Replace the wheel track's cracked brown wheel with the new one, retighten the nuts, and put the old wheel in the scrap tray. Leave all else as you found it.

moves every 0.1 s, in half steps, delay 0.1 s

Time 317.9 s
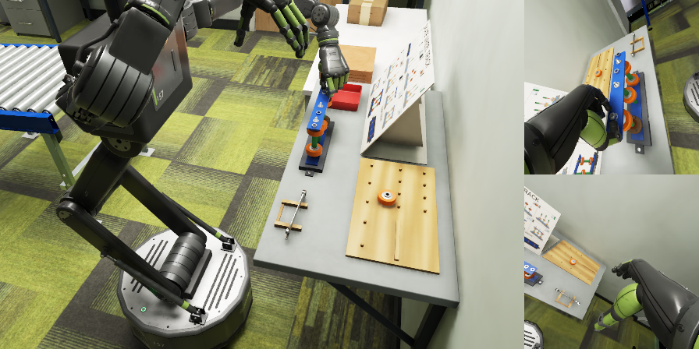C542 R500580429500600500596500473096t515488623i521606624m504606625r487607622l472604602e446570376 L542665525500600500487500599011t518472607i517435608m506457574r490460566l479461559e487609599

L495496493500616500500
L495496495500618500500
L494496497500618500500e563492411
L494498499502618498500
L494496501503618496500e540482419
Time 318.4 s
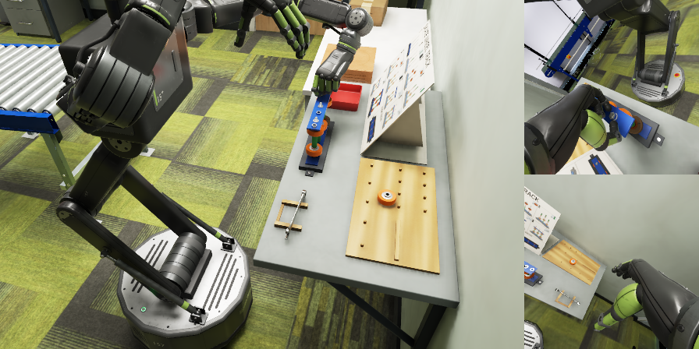C542 R500580428500600500596500473096t515488623i521606624m504606625r487607622l472604602e446570376 L541665524499600498581501559011t518472607i517435608m506457574r490460566l479461559e504611579

L494498501502616498500e533464424
L497496504504616499500e521450436
L497494504504600499500e512450451
L497494504502556498500
L499496504502516498500
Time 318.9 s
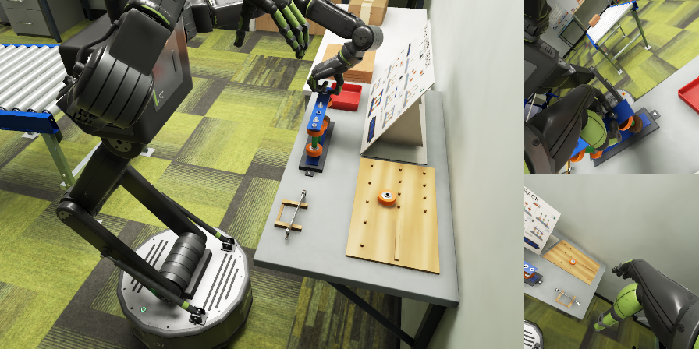C542 R500580428500600500596500473096t515488623i521606624m504606625r487607622l472604602e446570376 L540665524499600499592500460011t518472607i517435608m506457574r490460566l479461559e511602562

hold
hold
hold
Lt500496500i501504500
L498500500500492500500t500495500i501505500
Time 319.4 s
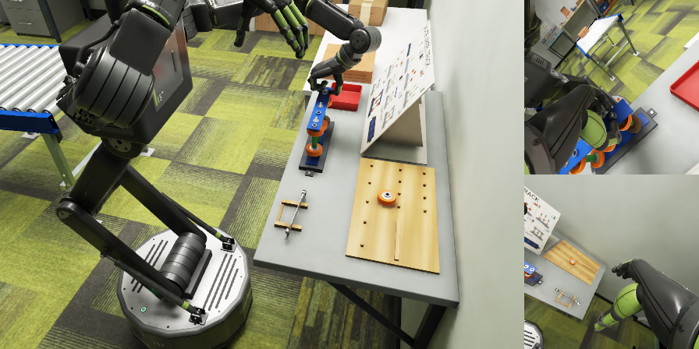C542 R500580428500600500596500473096t515488623i521606624m504606625r487607622l472604602e446570376 L540664524500600500589500453011t518471607i517435608m506457574r490460566l479461559e511601561

L498500500500452498500i501505500
L500498498500408498500i500504500e491510529
L502498498500388500500t500498500
L502498500498384500500t500502499i500502499e476502561
L502498500498384500500t501499498i501504498m500500499r500500499l500500499
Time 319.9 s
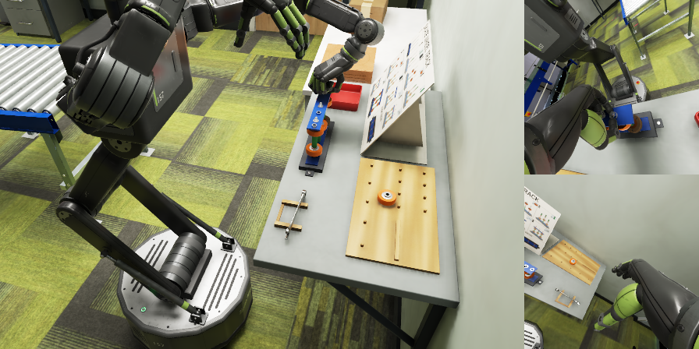C542 R500580428500600500596500473096t515488623i521606624m504606625r487607622l472604602e446571376 L541665524500600500598500519003t517467607i518441608m506457574r490460566l479461559e510603567

L500496500498382500500t501495496i501506496m500500497r500500497l500500497
L502496500498382500500i501507496e445502588
L502496502498384500500t501493498i501507497m500500497r500500497
L500496502500388498500t501494498m500500497r500500497l501499498e432494578
L497496504500392498500t501493498i501506498m500500497l501499498
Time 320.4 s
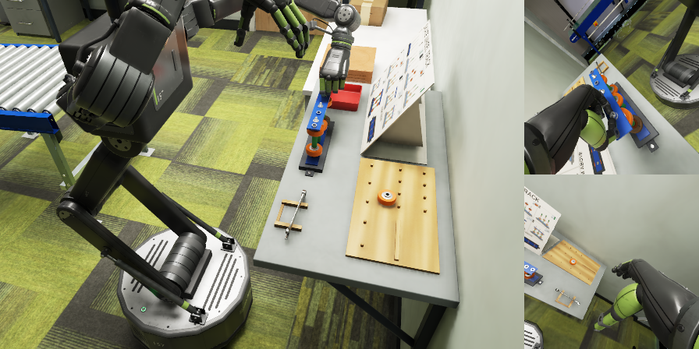C542 R500580428500600500596500473096t515488623i521606624m504606625r487607622l472604602e446570376 L543665524500600501529500596000t517466605i519444606m506457570r490460562l479460556e497603589

L494494501498404498500m500500497r500500497l501499498e443490551
L494496501498418498500t502495498i501504499m500500497l500500498
L494498499498426500500t503497498i501503499m500500497r500499497l500500498
L492498497498428500500t503498499i500502499
L492498497500432498500t503499499i500501499m500499499r499498499e484504512
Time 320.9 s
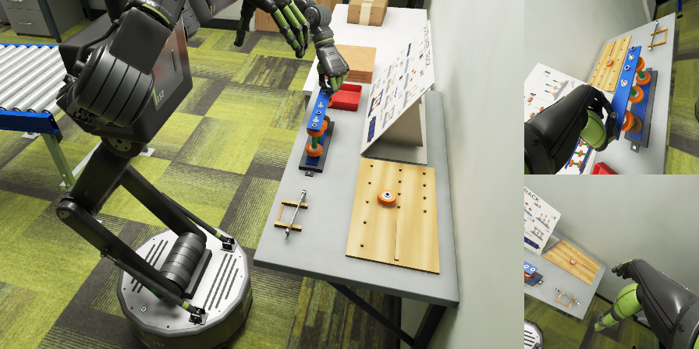C542 R500580429500600500596500473096t515488623i521606624m504606625r487607622l472604602e446570376 L543665526499600500450500587000t516465606i519444607m506457565r491459558l479460553e483601601

L493498495502432498500i500501500m500499501r499499501l500500501e492518509
L493498495502430500500t502500500i500501500m500500503r500500503l500500502
L495498495500424498500i500501500m500500504r500501504l500501503
L495498493500420498500m500500504l500501503
L495498493502412498500t502500500m500500503r500501503
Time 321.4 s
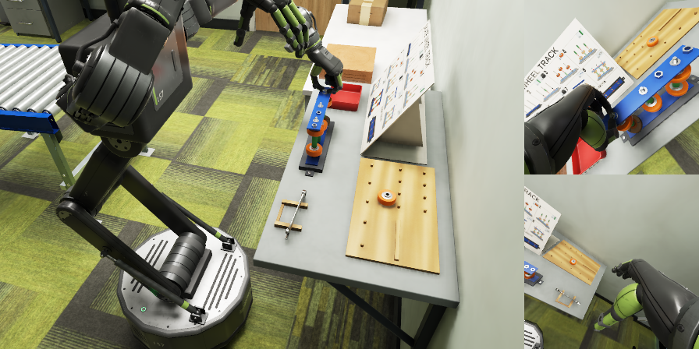C542 R500580429500600500596500473096t515488623i521606624m504606625r487607622l472604602e446571376 L542665527499600499407499536001t516466606i519443608m506456568r490459561l478460555e482603602

L495498493502400498500m500500503l501500502e564478442
L497496491502392498500i500501500r500500502
L497496491502386500500
L499496492502384500500t502499499e573488401
L499498494504384501500e563488403
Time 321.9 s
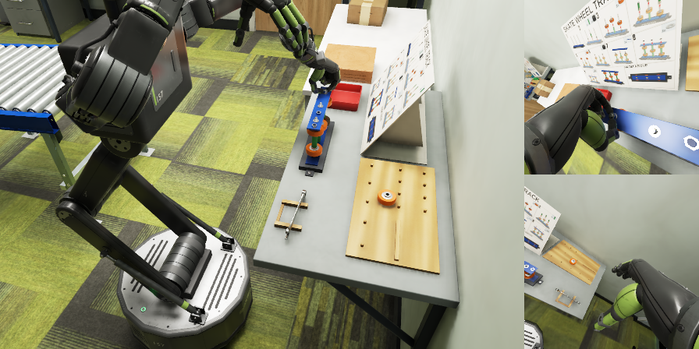C542 R500580428500600500596500473096t515488623i521606624m504606625r487607622l472604602e446571376 L541665526499600498418498443003t516467607i518442609m506456571r490459564l479460557e497600587

L497498495504384501500e548470405
L496496497504382501500r500500499e535460408
L496496497504400501500e522462425
L494496499502446500500t499500500i500501500r500500501
L494496499t499502500i500499500r500500501
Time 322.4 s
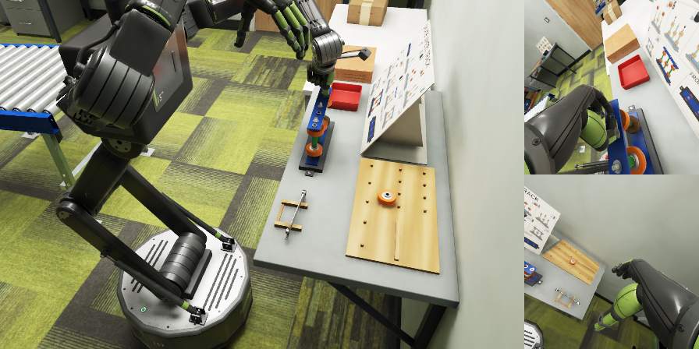C542 R500580428500600500596500473096t515488623i521606624m504606625r487607622l472604602e446571376 L541664525500600500501500400002t518466606i518442609m506456572r490459563l479460557e509593564

Lt499505501i499496500
Lt499507501i499492499
Lt500505500i499493499m500500501r500500501l500500501
L498498500500500500500t501500499i500496499m500500502
L500498500i500499500r500500502l500500502
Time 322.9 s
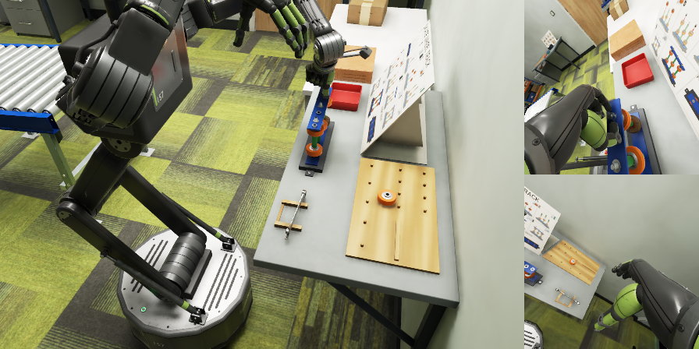C542 R500580428500600500596500473096t515488623i521606624m504606625r487607622l472604602e446570376 L540664525500600500503500400013t516474607i517434608m506456572r490459565l479460558e509592563

L500498502500518500500i500501500
L500498502500562500500m500500501e488488522
L499496504500600500500
L499496504500614500500e464484569
L500498502500618500500
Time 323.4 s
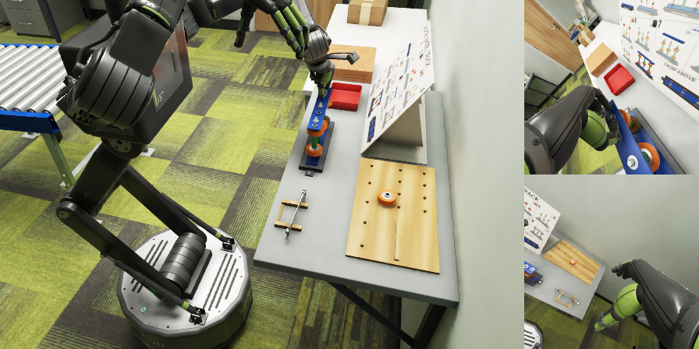C542 R500580428500600500596500473096t515488623i521606624m504606625r487607622l472604602e446571376 L541664526499600500453500412011t517471606i517435608m506456574r490459566l479460560e506590569

L502498500500618500500e448526597
L502498500498614498500
L502498500498612498500
L502498500500608500500
L502496498498596498500e442520555
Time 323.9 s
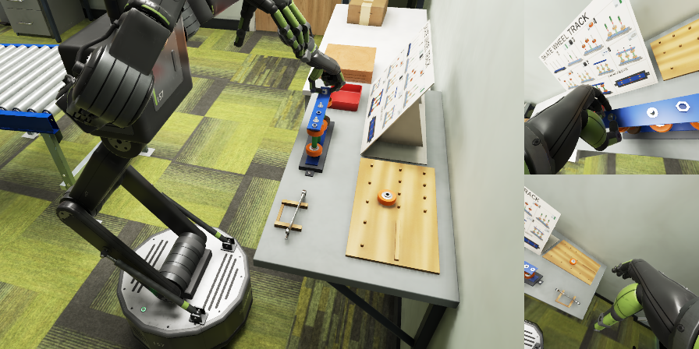C542 R500580428500600500596500473096t515488623i521606624m504606625r487607622l472604602e446570376 L542664526499600501400499499011t517471606i517435608m506456574r490459566l479460560e491595593

L502496498498582498500
L500498498498576500500
L500498498498572502500
L502496498498570500500
L500496498498568500500e504524501
